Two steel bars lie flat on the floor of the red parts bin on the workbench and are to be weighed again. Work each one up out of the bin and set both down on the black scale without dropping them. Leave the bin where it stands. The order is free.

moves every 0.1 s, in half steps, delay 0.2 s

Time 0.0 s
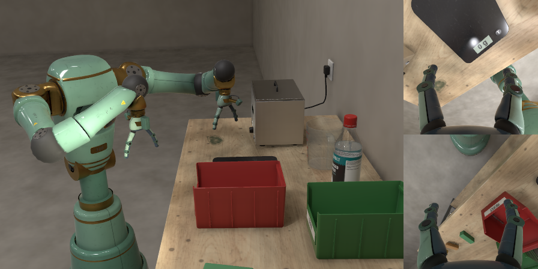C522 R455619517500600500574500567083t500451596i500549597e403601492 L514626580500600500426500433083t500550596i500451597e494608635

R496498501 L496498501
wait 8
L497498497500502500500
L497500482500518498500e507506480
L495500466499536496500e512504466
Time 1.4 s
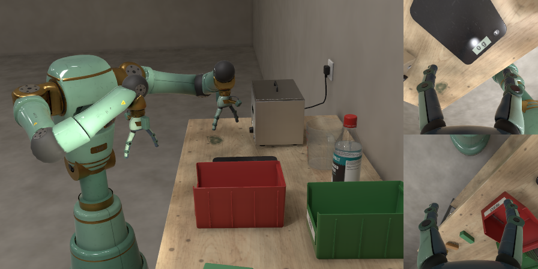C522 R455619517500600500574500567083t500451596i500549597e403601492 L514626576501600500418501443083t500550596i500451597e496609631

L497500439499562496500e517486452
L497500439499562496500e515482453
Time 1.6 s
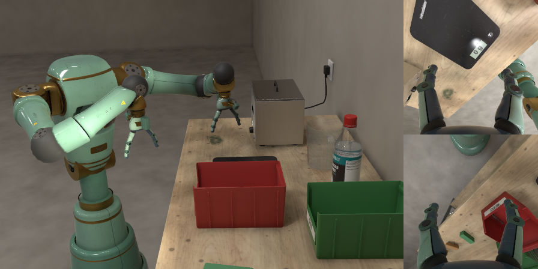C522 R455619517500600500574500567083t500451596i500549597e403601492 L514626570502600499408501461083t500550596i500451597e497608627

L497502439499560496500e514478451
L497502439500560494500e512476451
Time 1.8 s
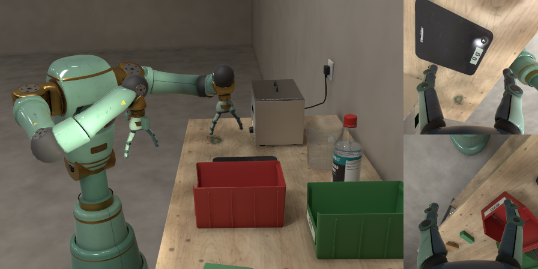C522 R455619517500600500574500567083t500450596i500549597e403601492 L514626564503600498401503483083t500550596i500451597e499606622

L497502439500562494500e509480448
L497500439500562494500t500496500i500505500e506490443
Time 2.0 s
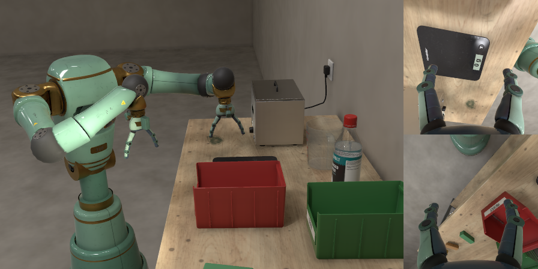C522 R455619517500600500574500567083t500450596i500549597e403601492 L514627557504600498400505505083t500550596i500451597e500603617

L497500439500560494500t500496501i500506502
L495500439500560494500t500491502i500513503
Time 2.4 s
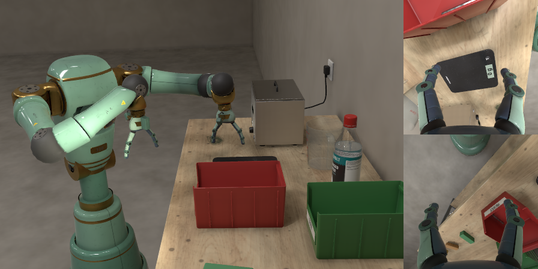C522 R455619517500600500574500567083t500450596i500549597e403601492 L514628543507600496413508549077t500545597i500457598e501602605

L497502439502560493500t500503499i500495498
L497502441504560493500t500498500i500503500
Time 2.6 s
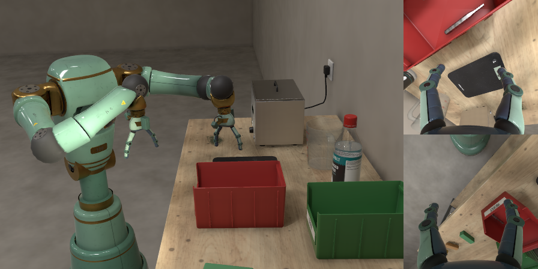C522 R455619517500600500574500567083t500450596i500549597e404601492 L514628537509599495427510568073t500543598i500459599e501602599

L497502441504562493500t500502498i500495498
L497502439504562493500t500502499
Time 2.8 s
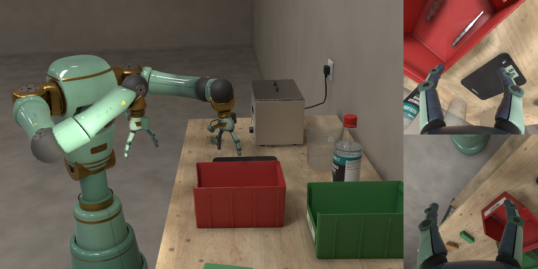C522 R455619517500600500574500567083t500450596i500549597e404601492 L514628530510599494444510582074t500543597i500459598e500601593

L495502439504560493500i500496499
L496504443504558493500t500501500
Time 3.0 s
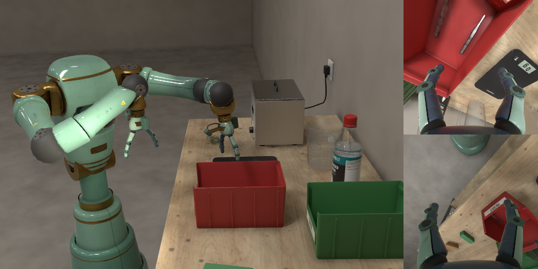C522 R455619517500600500574500567083t500450596i500549597e403601492 L514629523511599494465510593076t500544597i500457597e498600587

L498504453504550493500
L497504466503538495500
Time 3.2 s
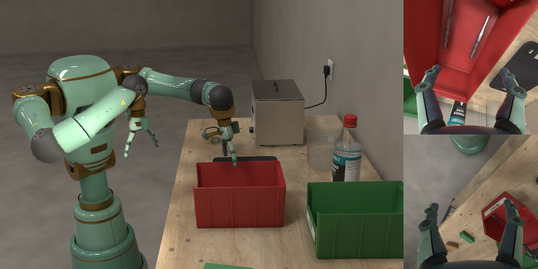C522 R455619517500600500574500567083t500450596i500549597e403601492 L514629517512599493486509599079t500545596i500455597e496599581

L497502482501520498500
L497500495
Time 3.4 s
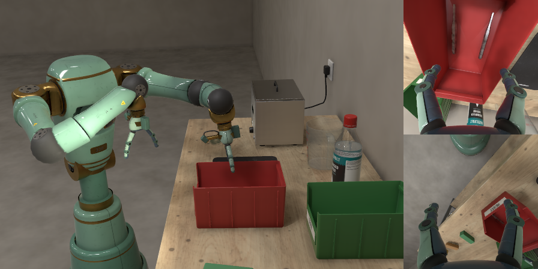C522 R455619517500600500574500567083t500450596i500549597e403601492 L514630513513599493501507600079t500545596i500455597e494599577

L496498501500502498500
hold
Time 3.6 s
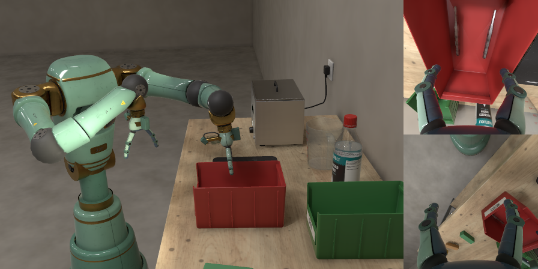C522 R455619517500600500574500567083t500450596i500549597e403601492 L514630512513599492503507600079t500545596i500455597e494599576

hold
hold
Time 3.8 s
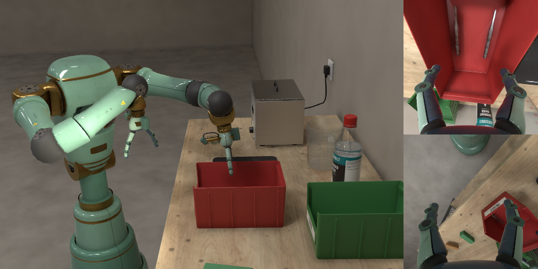C522 R455619517500600500574500567083t500451596i500549597e403601492 L514630512514599492504507600079t500545596i500455597e494599576

hold
L495498503
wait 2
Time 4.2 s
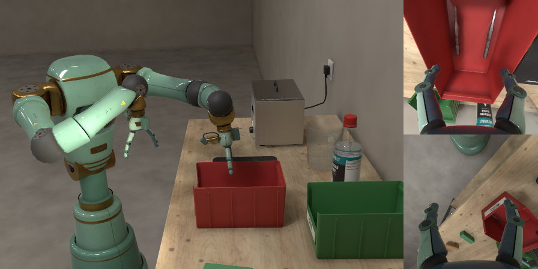C522 R455619517500600500574500567083t500450596i500549597e403601492 L514630512514599492504507600079t500545596i500455597e494599576

L497498503
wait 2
L499512502501500504500
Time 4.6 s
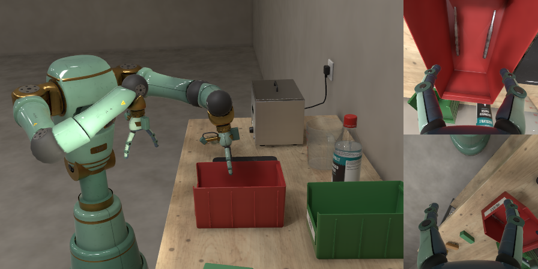C522 R455619517500600500574500567083t500450596i500549597e403601492 L514630512514599492504507600079t500545596i500455597e494599577

L501530504502500508500
L503550503501502512500
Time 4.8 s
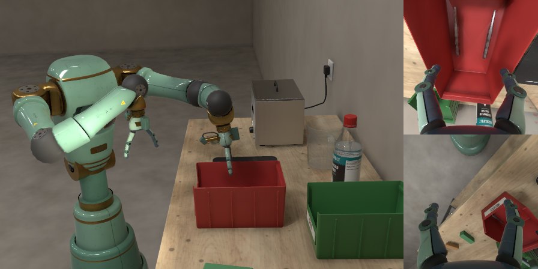C522 R455619517500600500574500567083t500450596i500549597e403601492 L514631512512599492504507600079t500545596i500455597e494599576

L503568503500502515500
L501580506500502515500e490532492
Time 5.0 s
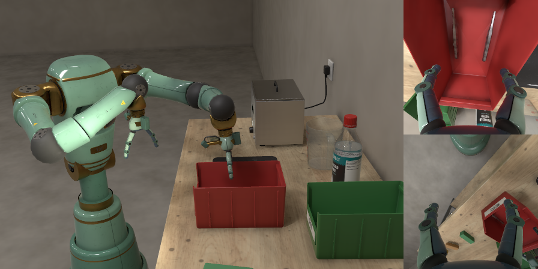C522 R455619517500600500574500567083t500450596i500549597e403601492 L514637512508599493504507600079t500545596i500455597e493602576

L500582506501502512500e487530489
L499572511
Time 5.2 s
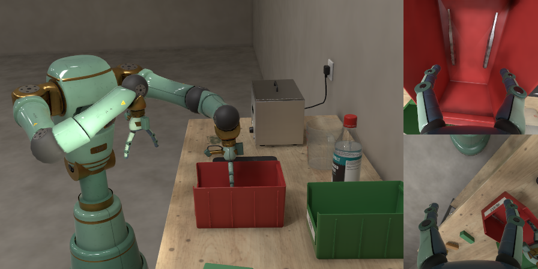C522 R455619517500600500574500567083t500450596i500549597e403601492 L515645513502600493504507600079t500545596i500455597e492605576

L497558511
L496540509
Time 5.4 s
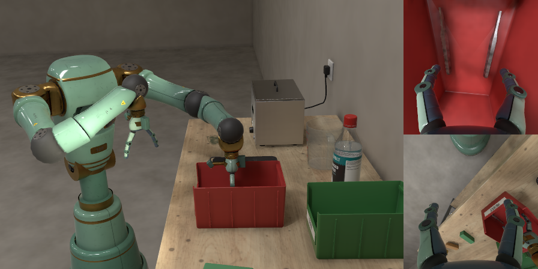C522 R455619517500600500574500567083t500450596i500549597e403601492 L515654513500600493505507600079t500545596i500455597e492609576

L497528505
L497520503
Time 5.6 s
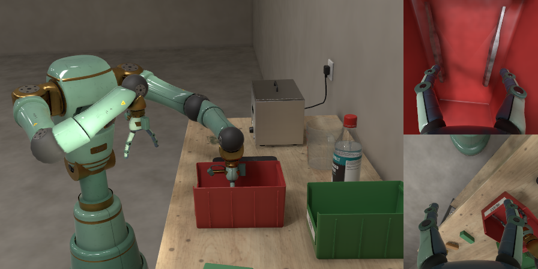C522 R455619517500600500574500567083t500450596i500549597e403601492 L515658514500600493505507600079t500545596i500455597e491611576

L496516501
L498506499494500500500
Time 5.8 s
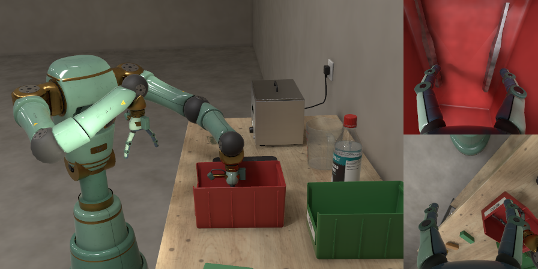C522 R455619517500600500574500567083t500450596i500549597e403601492 L515661514500600493505507600079t500545596i500455597e491612576

L497496495486500502500
L497490486480500501500
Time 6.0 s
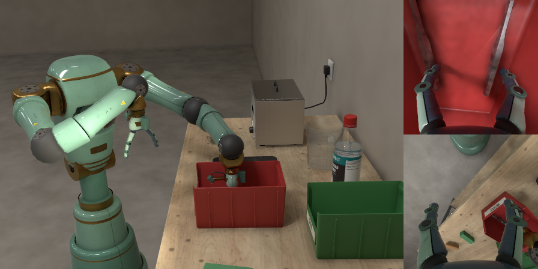C522 R455619517500600500574500567083t500450596i500549597e403601492 L515662514500600492505508600079t500545596i500455597e491613576

L496488476475500500500
L496490476478500502500
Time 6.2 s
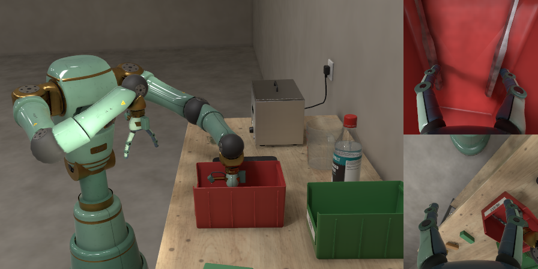C522 R455619517500600500574500567083t500450596i500549597e403601492 L515661512499599485505515599080t500545596i500455597e491613578

L495492481482500503500
L497498497494500500500
